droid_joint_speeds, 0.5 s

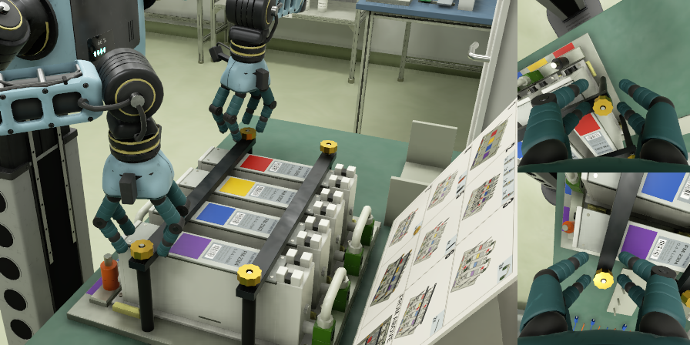R joints 46 88 -45 131 94 -89 28, 348 -309 156, -2 8 -100, 97 25 0, 39, tips 19 -27 131, 19 27 131, -19 27 131, -19 -27 131. L joints 82 32 -82 121 90 -99 -27, 338 62 157, -7 4 -100, 44 90 0, 39, tips 19 28 131, 19 -28 131, -19 -28 131, -19 28 131. Torso joints 736. Base. Camera 710 -896 636, -29 82 -49, 94 35 3

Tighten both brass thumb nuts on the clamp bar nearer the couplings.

[-0.03, -0.01, 0.03, -0.01, -0.04, -0.16, -2.08, 0.65, 0.000, 0.000, 0.000, 0.000, 0.000, 0.000, 0.000, 0.000, 0.000, 0.000, 0.000, 0.000, -0.02, 0.00, 0.03, 0.01, -0.05, 0.14, 2.08, 0.65, 0.000, 0.000, 0.000, 0.000, 0.000, 0.000, 0.000, 0.000, 0.000, 0.000, 0.000, 0.000, -0.001, 0.000, 0.000, 0.000]
